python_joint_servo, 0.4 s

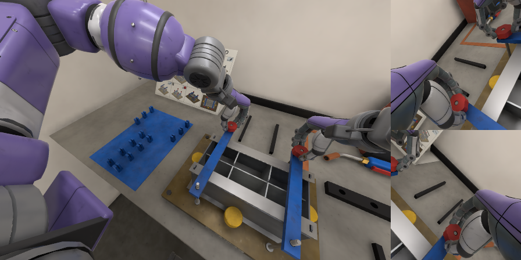R joints 134 48 -101 125 63 -67 67, 495 -90 148, 0 -1 -100, 95 30 0, 28, tips 16 26 124, 24 68 125, 6 69 126, -10 41 59. L joints 149 50 -119 124 72 -50 54, 492 104 147, 0 1 -100, -88 48 1, 28, tips 14 -25 124, 24 -68 126, 6 -68 125, -10 -41 58. Torso joints 377. Base. Camera 172 43 436, 60 36 -71, 52 -85 0
right.servo_j([2.344, 0.839, -1.764, 2.181, 1.104, -1.164, 1.164])
right.gripper.move(0.028)
right.move_thumb(0.016, 0.026, 0.124)
right.move_index(0.024, 0.068, 0.125)
right.move_middle(0.006, 0.069, 0.126)
right.move_ring(-0.010, 0.041, 0.059)
left.servo_j([2.600, 0.864, -2.074, 2.164, 1.248, -0.867, 0.948])
left.gripper.move(0.028)
left.move_thumb(0.014, -0.025, 0.124)
left.move_index(0.024, -0.068, 0.126)
left.move_middle(0.006, -0.068, 0.125)
left.move_ring(-0.010, -0.041, 0.058)
torso.move(0.377)
base.move(0.000, 0.000, 0.000)

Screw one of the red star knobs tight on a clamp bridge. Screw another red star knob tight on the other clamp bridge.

right.servo_j([2.351, 0.613, -1.766, 2.138, 1.096, -1.627, 1.884])
right.gripper.move(0.013)
right.move_thumb(0.015, 0.042, 0.120)
right.move_index(0.023, 0.060, 0.123)
right.move_middle(0.006, 0.058, 0.122)
right.move_ring(-0.010, 0.042, 0.057)
left.servo_j([2.375, 0.927, -1.838, 1.932, 1.853, -0.844, -0.249])
left.gripper.move(0.013)
left.move_thumb(0.017, -0.042, 0.120)
left.move_index(0.023, -0.058, 0.123)
left.move_middle(0.006, -0.060, 0.123)
left.move_ring(-0.010, -0.042, 0.057)
